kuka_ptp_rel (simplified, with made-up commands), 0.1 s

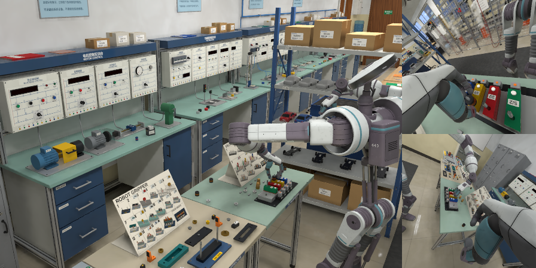R joints 108 74 -96 97 125 -72 -62, 598 -401 383, 0 0 -100, 17 99 0, 22, tips 24 29 133, 25 88 135, 9 54 92. L joints 92 47 -112 101 121 -48 -77, 535 118 96, -2 -2 -100, 36 93 -2, 33, tips 21 -31 153, 33 -85 155, 9 -85 154. Torso joints 558. Base. Camera -1105 1653 1169, 81 -49 -34, -52 -86 0

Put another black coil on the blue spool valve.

R: GRIP(21.9)
L: PTP_REL {A1 0.73, A2 0.53, A3 0.32, A4 0.85, A5 -0.18, A6 -0.23, A7 1.22}
L: GRIP(39.0)
L: SET_thumb({thumb_x 0.0, thumb_y 2.6, thumb_z 0.0})
L: SET_index({index_x 0.0, index_y -2.5, index_z 0.0})
L: SET_middle({middle_x 0.0, middle_y -2.5, middle_z 0.5})
